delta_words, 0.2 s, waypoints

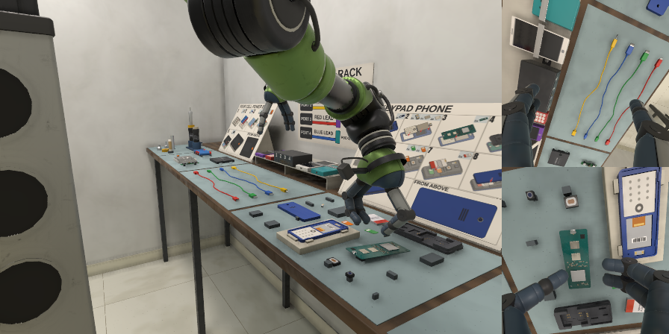R 222 240 533, -7 100 -2, -39 -1 92, 43, tips 0 -31 129, 12 29 130, -12 29 131. L 83 93 1048, 0 100 0, -74 0 -68, 126, tips 0 75 145, 12 -74 147, -12 -74 147. Base. Camera 280, 0 21 98, 100 2 0

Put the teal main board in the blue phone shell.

R right 7 down 17 near 10 tipnear 1 cw 1 open 1t500500500i500500500m500500500 L right 0 B500500500
